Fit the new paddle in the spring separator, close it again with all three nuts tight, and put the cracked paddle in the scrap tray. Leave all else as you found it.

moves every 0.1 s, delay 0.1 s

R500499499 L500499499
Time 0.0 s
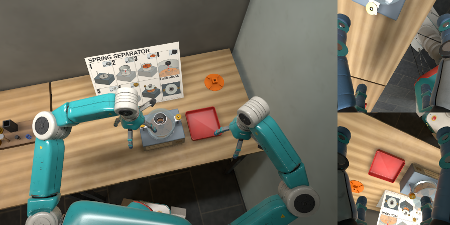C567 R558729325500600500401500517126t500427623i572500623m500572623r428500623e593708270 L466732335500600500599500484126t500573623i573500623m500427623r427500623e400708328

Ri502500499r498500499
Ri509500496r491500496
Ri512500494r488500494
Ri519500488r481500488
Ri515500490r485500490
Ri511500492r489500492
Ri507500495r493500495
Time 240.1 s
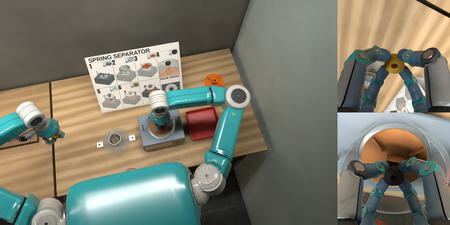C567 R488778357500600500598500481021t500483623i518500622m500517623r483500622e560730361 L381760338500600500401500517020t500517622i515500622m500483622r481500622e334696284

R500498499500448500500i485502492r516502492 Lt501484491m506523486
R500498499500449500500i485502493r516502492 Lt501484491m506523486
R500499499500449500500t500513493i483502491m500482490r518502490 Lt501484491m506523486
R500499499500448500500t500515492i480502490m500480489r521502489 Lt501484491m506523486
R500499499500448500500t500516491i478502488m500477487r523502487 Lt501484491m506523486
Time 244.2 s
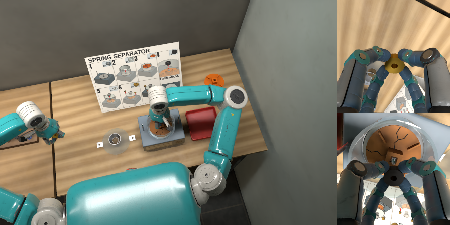C567 R488770357500600500404500527021t500483623i517500622m500517623r483500623e558733362 L381760338500600500401500517020t500517622i515500622m500483622r481500622e334696284

R501491499i485504493m501483491r516504492e501490499 Lt501484491m505523487
R501486500i485504492m501483491r516504492e503481497 Lt501484491m505523487e500500500
R502485500500502500500i485504492m501483491r516504492e503483497 Lt501483491m505523487
R504484501500504500500i485504492m501483491r515504492 Lt501483491m505523487
R507484503500505500500i485504493m501483491r516504492 Lt501484491m505523487
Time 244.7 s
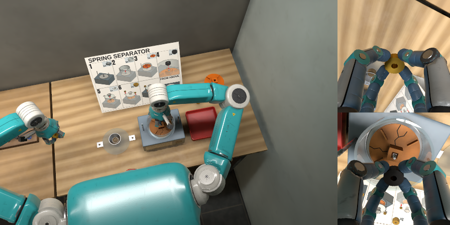C567 R488764357500600500404501529021t500483623i517500622m500517623r483500623e558727361 L381760338500600500401500517020t500517622i515500622m500483622r481500622e334697283

R512486506500506500500i485504493m501483491r516504492 Lt501484491m505523487
R516489508500507500500i485504493m501483491r516504492 Lt501484491m505523487
R519492509500507500500i485504493m501483491r515504492 Lt501484491m505523487
R521495509500507500500i485504492m501483491r515504492 Lt501484491m505523487
R523497510500507500500i485504492m501483491r515504492 Lt501484491m505523487
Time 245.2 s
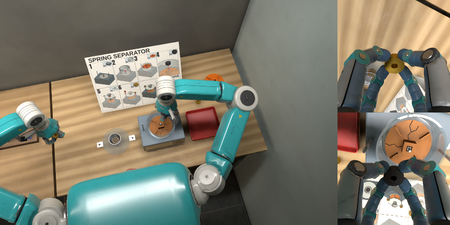C567 R497759362500600500409500542021t500483623i518500622m500517623r483500622e567724357 L381760338500600500401500517020t500517622i515500622m500483622r481500622e334697283

R524498511500508499500t500511494i485504492m501483491r515504492 Lt501484491m505523487
R524499513501509499500i485504493m501483491r515504492 Lt501484491m505523487
R523500513501509500500i485504493m501483491r515504492 Lt501484491m505523487
R524502514500509500500i485504493m501483491r515504492 Lt501484491m505523487
R525504516500509500500i485504492m501483491r515504492 Lt501484491m505523487
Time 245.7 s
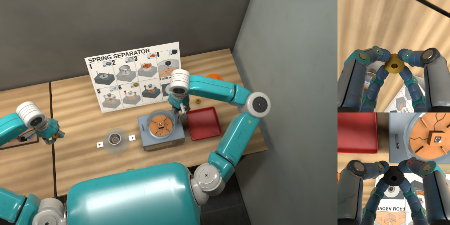C567 R510759369501600500417501556021t500483622i518500622m500517623r483500622e577725351 L381760338500600500401500517020t500517622i515500622m500483622r481500622e334697283

R525506517500509500500i485504492m501483491r515504492 Lt501484491m505523487
R525507517500509500500i485504492m501483491r515504492 Lt501484491m505523487
R524508517501509500500i485504493m501483491r515504492 Lt501484491m505523487
R523509518501510500500i485504493m501483491r515504492e511500490 Lt501484491m505523487
R522510519500510500500i485505493m501483491r515505492 Lt501484491m505523487
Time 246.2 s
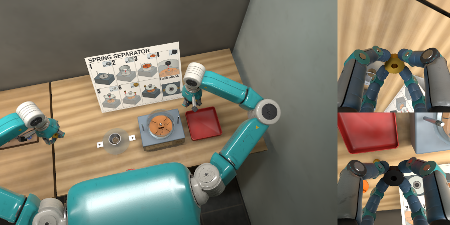C567 R524764378500600500428500569021t500483622i518500622m500517623r483500622e585726345 L381760338500600500401500517020t500517622i515500622m500483622r481500622e334697283

R521510520500510500500i485505493m501483491r515505493 Lt501484491m505523487
R522510520500509500500i485505493m501483491r515505493 Lt501484491m505523487
R523511520501509500500i485505493m501483491r515505493 Lt501483491m505523487
R523511520501510500500i485505493m501483491r515505493 Lt501483491m505523487
R523511519500510499500i485505493m501483491r515505493 Lt501484491m505523487
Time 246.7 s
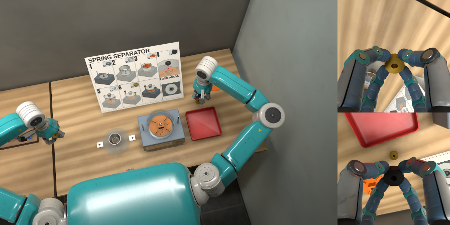C567 R536771390500600500442500581021t500483622i518500622m500517623r483500623e589729342 L381760338500600500401500517020t500517622i515500622m500483622r481500622e334697283

R522511518500509499500i485505493m501483491r515505493 Lt501484491m505523487
R520512517501509500500i485505493m501482491r515505493 Lt501484490m505523486
R519514516501509500500i485505493m501482491r515505493 Lt501483491m505523487
R517516514500509500500i485505493m501482491r515505493 Lt501484491m505523487
R513519511500509500500i485505493m501482491r515505493 Lt501484491m505523486
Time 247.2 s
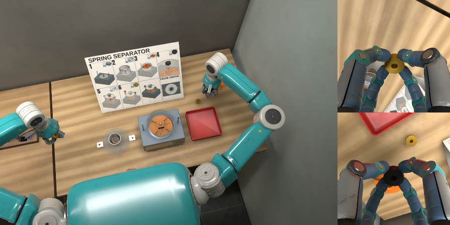C567 R546779399501600500457501590021t500483622i517500622m500517623r483500623e589732341 L381760338500600500401500517020t500516622i515500622m500483622r481500622e334697283

R510521508500508500500i485505492m501482490r515505492 Lt501484491m505523487
R506522506501506500500i485505492m501482490r516505492 Lt501484491m505523487
R503523504501505500500i485505493m501482491r515505493 Lt501484491m505523487
R501522502i485505493m501483491r515505492 Lt501484491m505523487
R501521500i485505493m501483491r515505492 Lt501484491m505523487
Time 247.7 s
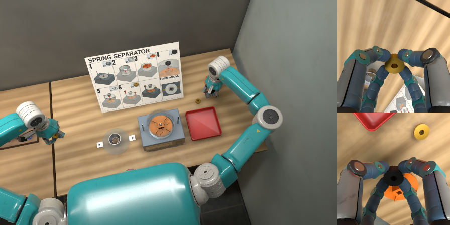C567 R549791402500600500467500594021t500482622i517500622m500517622r483500623e589737342 L381760338500600500401500517020t500517622i515500622m500483622r481500622e334697283

R501519499i485505493m501483491r515505493 Lt501484491m505523487
R501517499i485505493m501482491r515505493 Lt501484491m505523487
R501515499i485505493m501482491r515505493 Lt501484491m505523487
R500515498i485505493m501482491r515505493 Lt501484491m505523487
R499513498i485505493m501482491r515505493 Lt501484491m505523486
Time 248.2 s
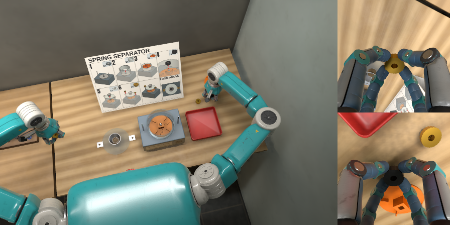C567 R550801402501600500466500594021t500483622i517500622m500517623r483500623e590741342 L381760338500600500401500517020t500517622i515500622m500483622r481500622e334697283

R500510499i485505492m501482490r515505492 Lt501484491m505523486
R501506499i485505492m501482490r515505492 Lt501484491m505523487
Ri485505492m501482490r515505492 Lt501484491m505523487
Ri485505493m501482491r515505493 Lt501484491m505523487
Ri485505493m501482491r515505493 Lt501484491m505523486
Ri485505493m501482491r515505493 Lt501484491m505523486
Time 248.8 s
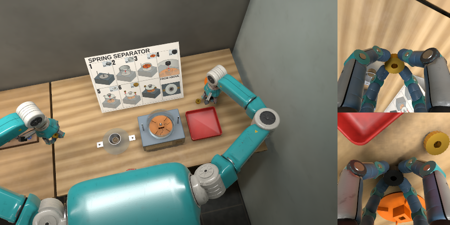C567 R550805402501600500466500594021t500482622i517500622m500517623r483500623e590742342 L381760338500600500401500517020t500517622i515500622m500483622r481500622e334697283

R500499500i485505493m501482491r515505493 Lt501484491m505523486
R500500500i485505492m501482490r515505492 Lt501484491m505523487
R500501499i485505492m501482490r515505492 Lt501484491m505523487
R500501499i485505492m501482490r515505492 Lt501484491m505523486
R500501499i485505493m501482491r515505493 Lt501484491m505523486
Ri485505493m501482491r515505493 Lt501484491m505523486
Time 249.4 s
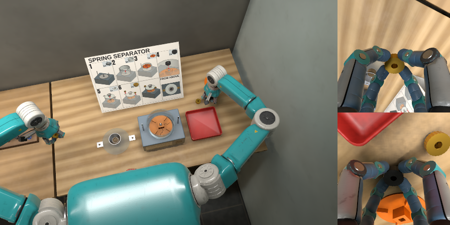C567 R550806402501600500466500594021t500482622i517500622m500517622r483500622e589743342 L381760338500600500401500517020t500517622i515500622m500483622r481500622e334697283

R500500499i485505493m501482491r515505493 Lt501484491m505523486
R500500499i485506493m501482491r515506493 Lt501484491m505523486
R500500499i485506492m501482490r515506492 Lt501484491m505523486
R500501499i485506492m501482490r515506492 Lt501484491m505523487
R500501499i485506492m501482490r515506492 Lt501484491m505523486
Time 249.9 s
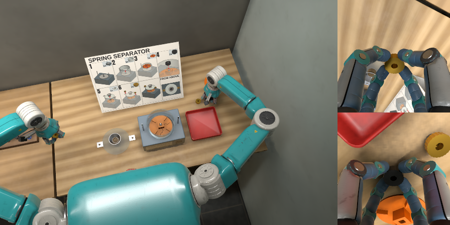C567 R550807402500600500466500594021t500482622i517500622m500517622r483500622e589743342 L381760338500600500401500517020t500517622i515500622m500483622r481500622e334697283

R500501499i485506493m501482490r515506492 Lt501484491m505523486
R500501499i485506493m501482490r515506492 Lt501484491m505523486
R500501499i485506493m501482491r515506493 Lt501484491m505523486
R500501500i485506493m501482491r515506493 Lt501484491m505523486
R500501500i485506493m501482491r515506493 Lt501484491m505523486
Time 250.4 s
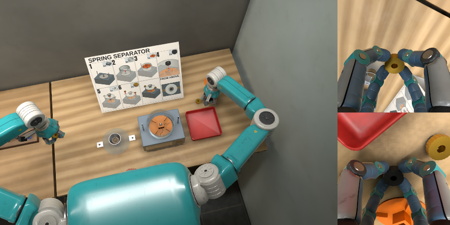C567 R550808402500600500466500594021t500482622i517500622m500517622r483500622e589744342 L381760338500600500401500517020t500517622i515500622m500483622r481500622e334697283

R500499499t500512494i484506492m501481490r516506492 Lt501484491m505523486
Rt500514493i482506490m501479488r519506490 Lt501484491m505523486
Ri482506490m501479488r519506490 Lt501484491m505523486
Ri482506491m501479488r519506490 Lt501484491m505523486
Ri482506491m501479488r519506490 Lt501484491m505523486
Ri482506491m501479488r519506490 Lt501484491m505523486
Rt500513493i483504491m501480489r518504491 Lt501484491m505523486
Rt500506497i492503496m501490495r509503496 Lt501484491m505523486
Rt500499500i500500501m500500501r500500501 Lt501484491m505523486
Rt500498500i501500500m500502500r498500500 Lt501484491m505523486
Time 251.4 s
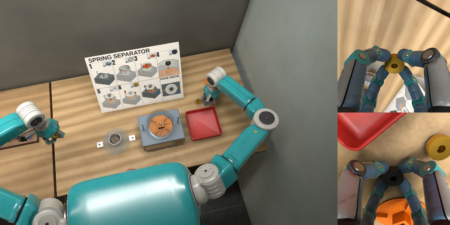C567 R550808402501600500466500594022t500482622i518500622m500517623r483500623e589744342 L381760338500600500401500517020t500517622i515500622m500483622r481500622e334697283

Rt500497500i502500500m500503500r497500500 Lt501484491m505523486
Rt500497500i503500499m500503499r496500499 Lt501484491m505523486
Ri503500500m500503500 Lt501484491m505523486
Rm500503500 Lt501484491m505523486
Ri501500500 Lt501484491m505523486
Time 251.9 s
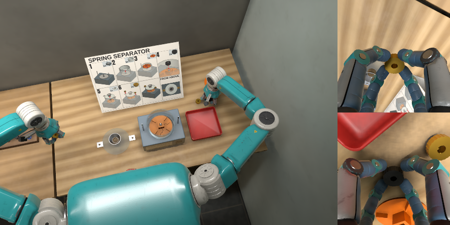C567 R550808402501600500466500594029t500478622i521500622m500521622r478500622e589744342 L381760338500600500401500517020t500517622i515500622m500483622r481500622e334697283

Lt501484491m505523486
Ri501500500 Lt501484491m505523486
Lt501484491m505523486
Lt501484491m505523486
Lt501484491m505523486
R500496500 Lt501484491m505523486
R500492499t500499500 Lt501484491m505523486
R500487499m500501500r499500500 Lt501484491m505523486
R500485500t500499500i501500500 Lt501484491m505523486
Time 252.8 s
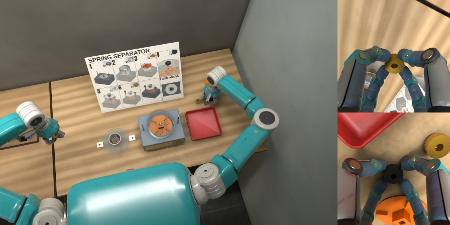C567 R549805402501600500466500594032t500477623i522500622m500522623r477500622e589743342 L381760338500600500401500517020t500517622i515500622m500483622r481500622e334697283

R500483500t500499501i502500501m500501501r499500501 Lt501484491m505523486
R501481500m500501501r499500501 Lt501484491m505523486
R501480499 Lt501484491m505523486
R500479499t500499500 Lt501484491m505523486
R500477499 Lt501484491m505523486
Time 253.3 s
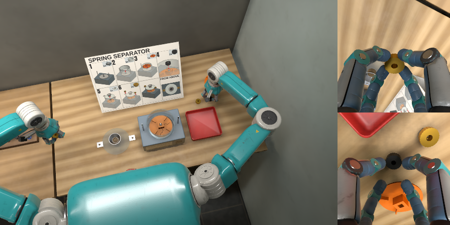C567 R550796402500600500466500594034t500476623i524500623m500524623r476500623e590739342 L381760338500600500401500517020t500517622i515500622m500483622r481500622e334697283

R500475499500501500500 Lt501484491m505523486
R499474497 Lt501484491m505523486
R496473495 Lt501484491m504523486
R493473494500501500500 Lt501484491m504523486
R490476492 Lt501484491m504523486
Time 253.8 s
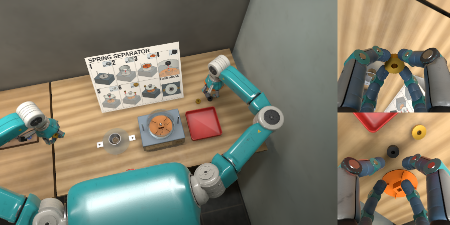C567 R548783400500600500468500595035t500476623i524500623m500524623r476500623e590734341 L381760338500600500401500517020t500517622i515500622m500483622r481500622e334697283

R487479489499502500500 Lt501484491m504523486
R485481485 Lt501484491m504523486
R482484482500501500500 Lt501484491m504523486r520500490
R481486481500501500500 Lt501484491i479500487m504523486
R480487480500502500500 Lt501484491m504523486
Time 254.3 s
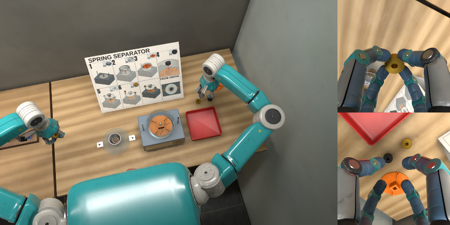C567 R539774393501600500470500595035t500476623i524500623m500524623r476500623e589730342 L381760338500600500401500517020t500517622i515500622m500483622r481500622e334697283

R479486480 Lt501484491m504523486
R479486480500501501500 Lt501484491m504523486
R478486480500501501500 Lt501484491m504523486
R478486480500502500500 Lt501484491m504523486
R477486480 Lt501484491m504523486
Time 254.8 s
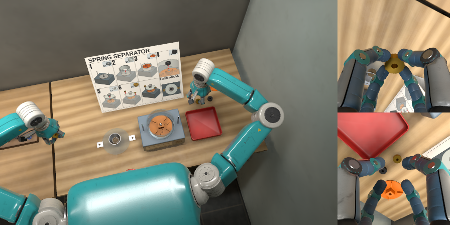C567 R527767382500600500473500596035t500476623i524500623m500524623r476500623e587728344 L381760338500600500401500517020t500517622i515500622m500483622r481500622e334697283

R476486480499501500500 Lt501484491m504523487
R476487480499501500500e490493508 Lt501484491m504523486
R476489480500502500500 Lt501484491m504523486
R475490480 Lt501484491m504523486
R474492482500501501500 Lt501484491m504523486
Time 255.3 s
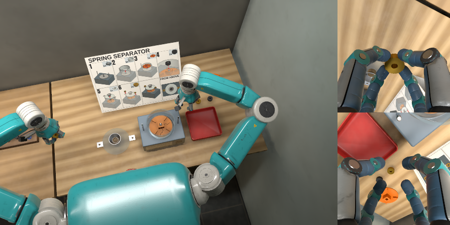C567 R514761372501600500475500597035t500476623i524500623m500524623r476500623e580725349 L381760338500600500401500517020t500517622i515500622m500483622r481500622e334697283

R474494484499501501500 Lt501484491m504523486
R475496484500502500500 Lt501484491m504523486
R475497484e483493510 Lt501484491m504523486
R476498485500501500500e483489508 Lt501484491m504523486
R477499486e483489507 Lt501484491m504523486
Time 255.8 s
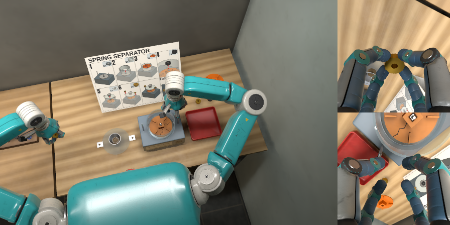C567 R500759364500600500478500598035t500476623i524500623m500524623r476500623e570722355 L381760338500600500401500517020t500517622i515500622m500483622r481500622e334697283

R479502487500501501500 Lt501484491m504523486
R480503488500501501500 Lt501484491m504523486
R482506489 Lt501484491m504523486
R485511491500501500500 Lt501484491m504523486
R489514493 Lt501484491m504523486
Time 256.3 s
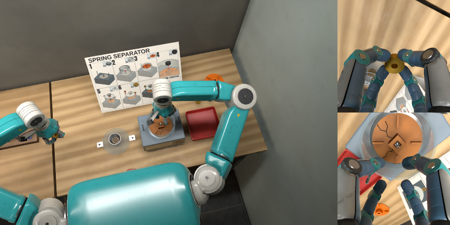C567 R490763358500600500479500598035t500476623i524500623m500524623r476500623e561722359 L381760338500600500401500517020t500517622i515500622m500483622r481500622e334697283

R493516495 Lt501484491m504523486
R497515497 Lt501484491m504523486
R499514498 Lt501484491m504523486
R500512499 Lt501484491m504523486
R500511499 Lt501484491m504523486
